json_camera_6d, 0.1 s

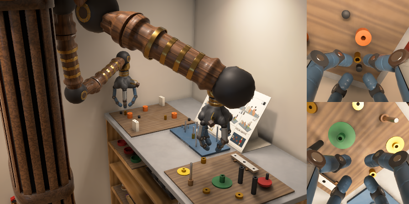R 246 175 1379, 1 93 36, -45 -32 83, 40, tips 0 -30 179, 30 0 179, 0 30 179, -30 0 179. L -169 12 2028, 1 93 36, 6 36 -93, 33, tips 0 26 179, 26 0 178, 0 -26 179, -27 0 179. Base. Camera 826, -1 -93 -36
{"right": {"position": [0.246, 0.175, 1.379], "rotation": [-0.894, 0.167, -0.416, -0.448, -0.321, 0.834], "gripper": 0.040, "thumb": [0.000, -0.030, 0.179], "index": [0.030, 0.000, 0.179], "middle": [0.000, 0.030, 0.179], "ring": [-0.030, 0.000, 0.179]}, "left": {"position": [-0.169, 0.012, 2.028], "rotation": [0.998, -0.030, 0.052, 0.059, 0.358, -0.932], "gripper": 0.033, "thumb": [0.000, 0.026, 0.179], "index": [0.026, 0.000, 0.178], "middle": [0.000, -0.026, 0.179], "ring": [-0.027, 0.000, 0.179]}, "base": [0.000, 0.000, 0.000]}

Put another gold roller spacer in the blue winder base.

{"right": {"position": [0.246, 0.175, 1.378], "rotation": [-0.894, 0.166, -0.416, -0.448, -0.321, 0.834], "gripper": 0.039, "thumb": [0.000, -0.030, 0.179], "index": [0.029, 0.000, 0.179], "middle": [0.000, 0.029, 0.179], "ring": [-0.029, 0.000, 0.179]}, "left": {"position": [-0.173, 0.018, 2.033], "rotation": [1.000, -0.013, 0.023, 0.026, 0.363, -0.931], "gripper": 0.033, "thumb": [0.000, 0.026, 0.179], "index": [0.026, 0.000, 0.178], "middle": [0.000, -0.027, 0.178], "ring": [-0.027, 0.000, 0.179]}, "base": [0.000, 0.000, 0.000]}
